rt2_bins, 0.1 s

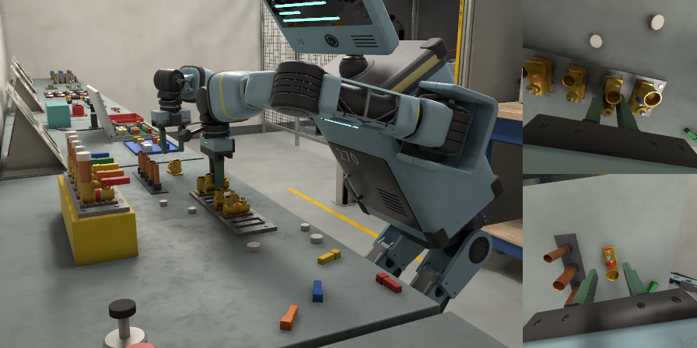R 483 -461 79, 0 -1 -100, -99 -13 0, 45. L 464 -103 54, 0 0 -100, 1 -100 0, 23. Base. Camera 877 1118 408, -39 -89 -25, -91 40 -1

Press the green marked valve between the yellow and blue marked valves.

0 128 128 128 128 128 128 150 128 128 126 128 128 128 255 128 128 128
